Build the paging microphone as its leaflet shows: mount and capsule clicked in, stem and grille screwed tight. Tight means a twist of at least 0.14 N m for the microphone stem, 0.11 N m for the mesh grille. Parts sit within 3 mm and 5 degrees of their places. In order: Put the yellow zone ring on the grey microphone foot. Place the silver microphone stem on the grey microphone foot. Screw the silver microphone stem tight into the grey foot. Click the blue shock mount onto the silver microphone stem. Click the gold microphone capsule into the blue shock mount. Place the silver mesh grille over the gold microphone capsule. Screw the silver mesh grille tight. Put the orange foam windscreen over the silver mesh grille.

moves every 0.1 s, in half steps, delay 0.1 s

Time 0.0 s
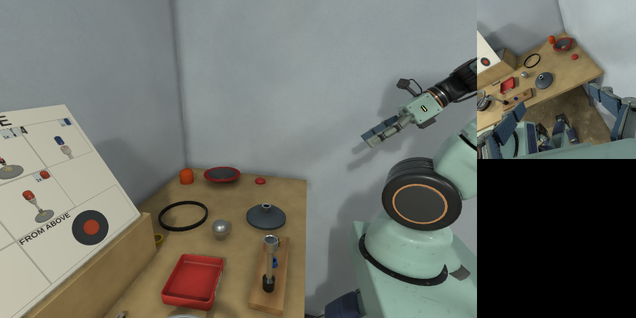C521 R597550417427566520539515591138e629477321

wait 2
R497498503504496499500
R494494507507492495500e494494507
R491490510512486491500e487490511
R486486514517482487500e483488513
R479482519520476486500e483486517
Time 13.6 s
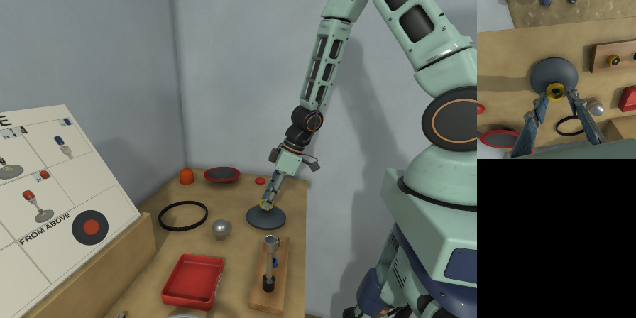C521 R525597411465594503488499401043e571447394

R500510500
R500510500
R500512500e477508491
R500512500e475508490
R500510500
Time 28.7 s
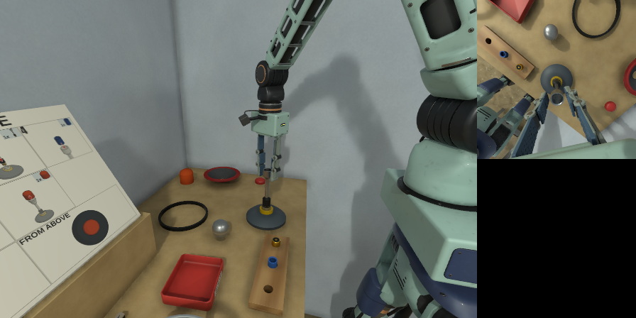C521 R525572411500600500427500569040e558442356

R500498500500390500500
R500500500500394500500
R500500500500392500500
R500500500500392500500
R501500502500390500500
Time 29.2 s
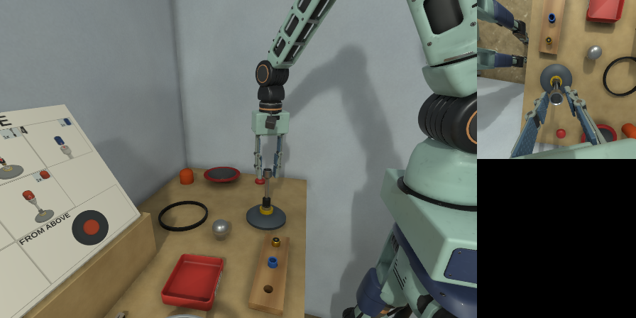C521 R525572411500600500403500474040e564440363

R501500502501390497500
R500500500502392499500
R499500498500394500500
R502500499500392500500
R501500502500392500500
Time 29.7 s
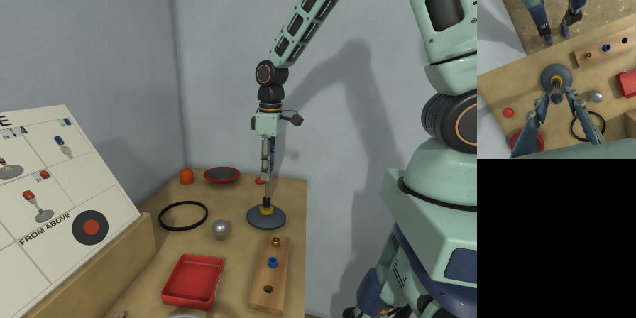C521 R525572411500600500474500404040e569439369

R500500500500392500500
R500500500500394500500
R500500500502394499500e506500510
R500500500502390499500
R500500500499392498500
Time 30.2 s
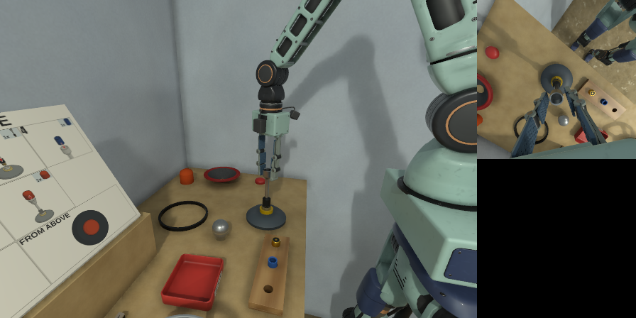C521 R525572412500600500569500427040e572438373

R501500502499394498500
R500500500500412500500
R500500500501442502477
R500500500500486500500
R500500500500530500500
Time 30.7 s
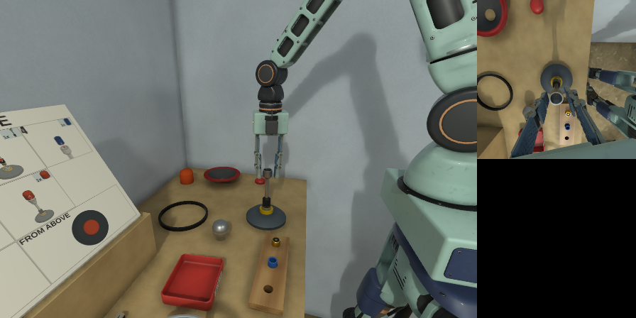C521 R525572411500600500600500504039e575438377

R499500498500570500500
R500500500500598500500
R500500500500608500500
R500500500500610500500
R500500500501608502500
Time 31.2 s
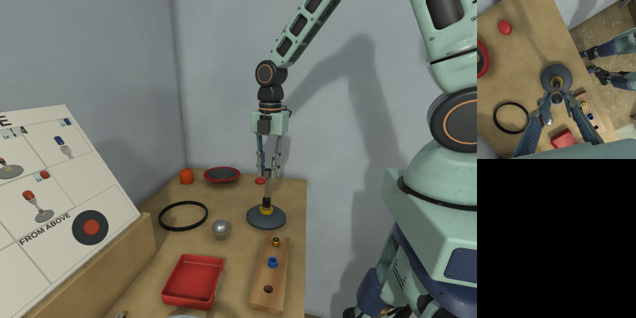C521 R525572411500600500581500442028e572438374

R500500500501608502500
R500500500500610500500
R500500500500610500500e483502477
R500500500500608500500
R500500500500610500500
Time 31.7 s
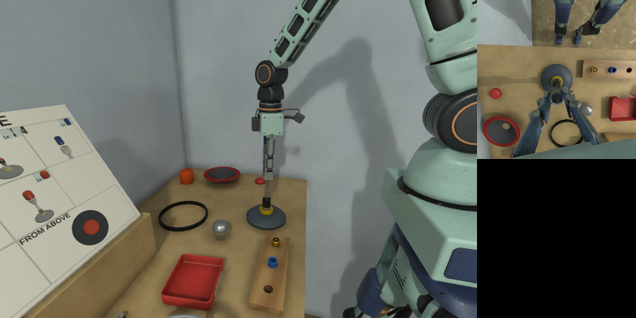C521 R525572411500600500492500400028e569439369

R500500500500610500500
R500500500500610500500
R500500500501610502500
R500500500501608502500
R500500500500608500500
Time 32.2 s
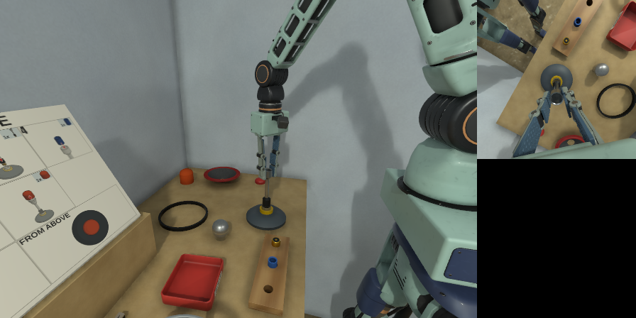C521 R525572411500600500410500456028e565440364

R500500500498608501500
R500500500498610501500
R500500500500608500500e476512471
R500500500500608500500
R500500500502610499500
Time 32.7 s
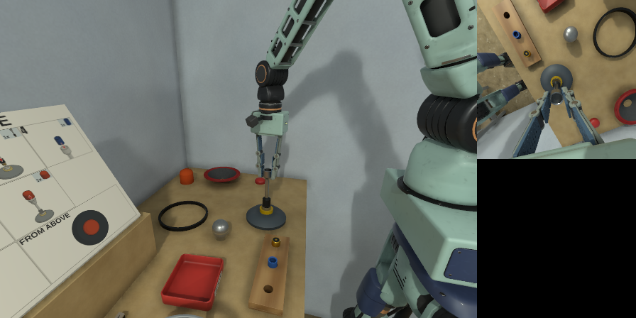C521 R525572411500600499411500545028e559442358

R502500499502606499500
R502500499500608500500
R501500497500610500500
R501500497500604500500
R501500497499586498500
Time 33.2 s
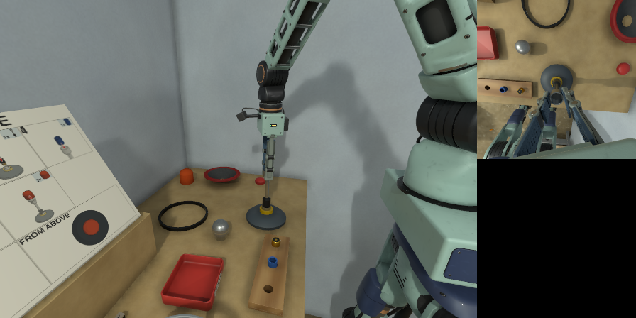C521 R525572412500600500504500600028e553446350

R501500497499562498500
R501500497500532500500
R501500497500512500500
hold
hold
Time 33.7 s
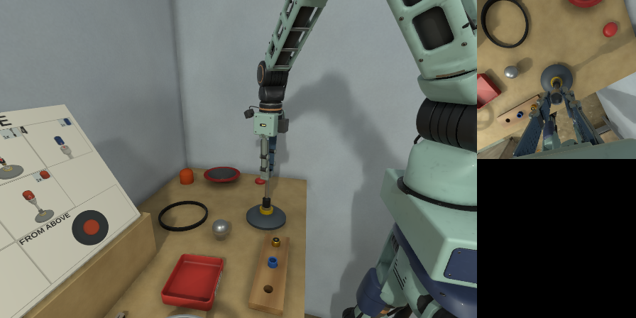C521 R525572412499600500551500586028e549449346

R501500497499478498514
R501500497499454498512e506494510
R500500500500428500500
R501500502500404500500
R501500502500394500500
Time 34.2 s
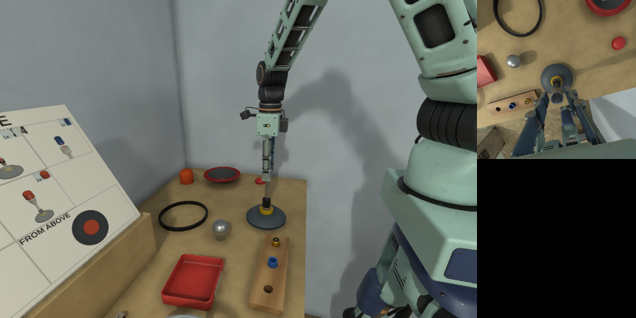C521 R525572411500600500521500598040e550448348

R498500501500390500500
R498500501500390500500
R501498502500392500500
R501498502500392500500
R500500500500390500500
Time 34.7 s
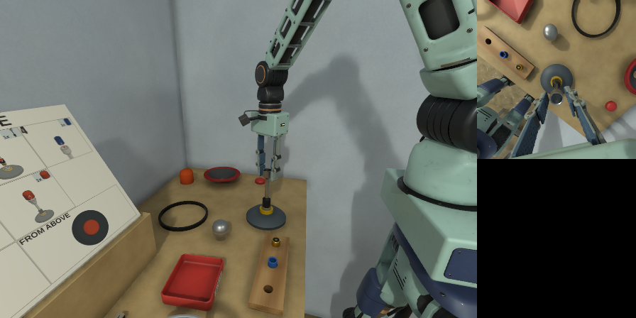C521 R525572412500600500428500569040e558443357

R500500500500390500500
R500500500500390500500
R500500500500392500500
R500500500500392500500
R500500500500392500500
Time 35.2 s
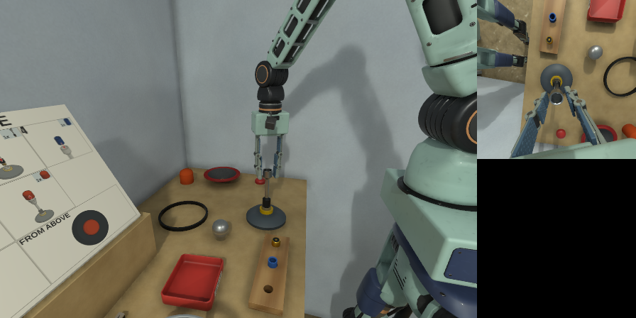C521 R525572412500600500404500473040e564440363

R500500500500392500500
R500500500500392500500
R500500500500392500500
R501500502500392500500
R501500502500392500500
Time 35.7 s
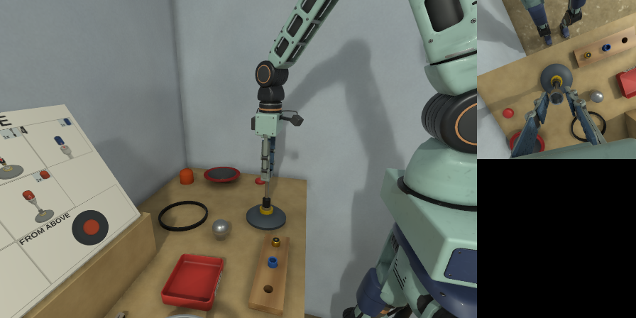C521 R525572411500600500473500404040e568439369

R500500500500390500500
R500500500502390499500e508500510
R500498500502392499500
R499500498500390500500
R500500500500392500500
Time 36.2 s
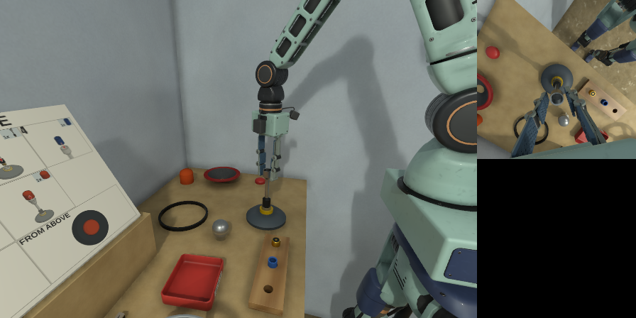C521 R525572411500600500569500428040e572439373

R501500502500396500500
R500500500500414500500
R500500500500442500477
R500500500500486500500
R500500500500530500500
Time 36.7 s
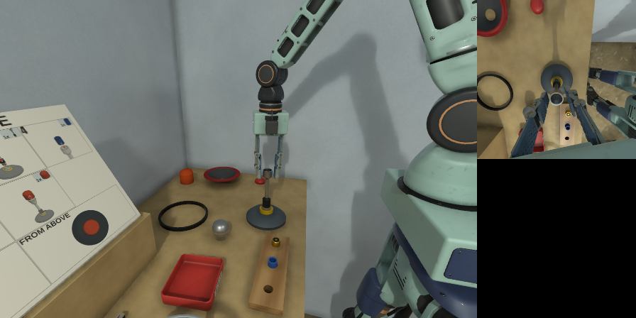C521 R525572412500600500600500504038e575439377

R500500500500570500500
R500500500500598500500
R500500500500608500500
R500500500500610500500
R500500500500610500500
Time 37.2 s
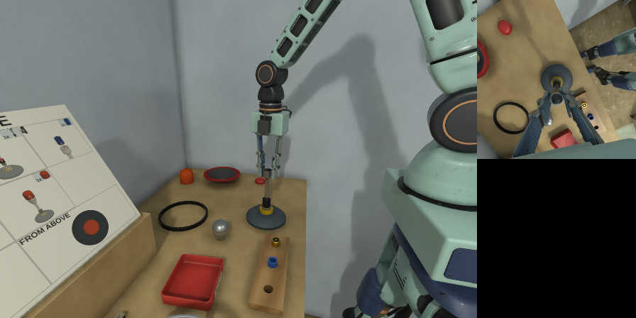C521 R525572412500600500581500442028e573439374

R500500500500610500500
R498500501500610500500
R498500501500608500500e483502479
R498500501501608502500
R498500501501608502500
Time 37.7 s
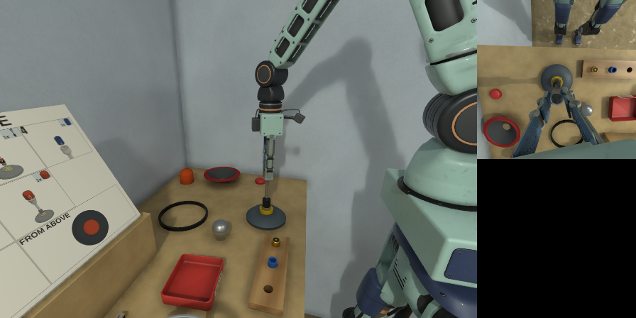C521 R525572411500600500491500400028e569439369

R498500501501610502500
R498500501500610500500
R499500503498608501500
R499500503499610503500
R499500503501608502500
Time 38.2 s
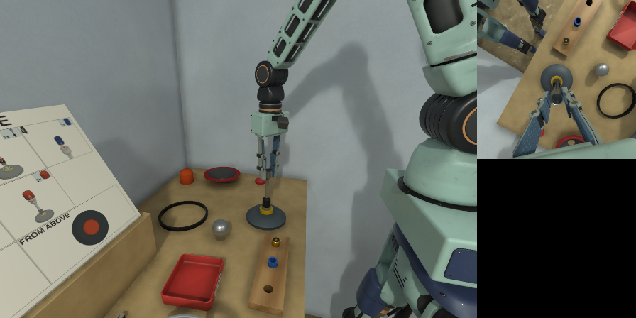C521 R525572411501600500410500456028e565440365

R501500502500608500500e479508472
R501500502500608500500
R501500502500608500500
R501500502500608500500
R501500502502610499500
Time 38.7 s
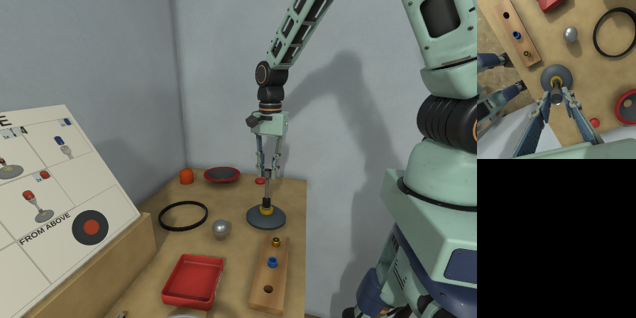C521 R525572411500600499411500545028e559442358

R502500499502610499500
R502500499500608500500
R502500499500608500500
R502500499499604498500
R502500499499584498500e469524469
